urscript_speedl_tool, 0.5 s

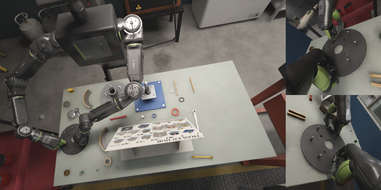R -614 906 100, 0 100 -2, 93 0 -38, 0, tips 18 39 106, 19 56 108, 6 44 63, -10 41 57, -21 41 51. L -465 903 122, 0 100 -1, 77 0 64, 3, tips 18 -34 106, 19 -57 109, 6 -45 62, -10 -42 56, -22 -42 51. Base. Camera 1761, -10 91 40, 99 11 0

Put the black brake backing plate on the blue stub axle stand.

speedl(in_tool([-0.001, 0.000, -0.057, 0.00, 0.00, 0.00]), a=5) # right
rq_move(255) # right
set_thumb([0.001, 0.010, -0.008]) # right
set_index([0.001, -0.010, -0.008]) # right
set_middle([0.000, 0.002, -0.001]) # right
set_ring([-0.002, 0.004, -0.001]) # right
set_little([-0.001, 0.002, -0.002]) # right
speedl(in_tool([0.001, 0.001, -0.058, 0.00, 0.00, 0.00]), a=5) # left
rq_move(255) # left
set_thumb([0.001, -0.014, -0.009]) # left
set_index([0.002, 0.015, -0.012]) # left
set_middle([0.000, 0.000, 0.000]) # left
set_ring([0.000, 0.000, 0.000]) # left
set_little([0.000, 0.000, 0.000]) # left
set_base([0.000, 0.000, 0.000])
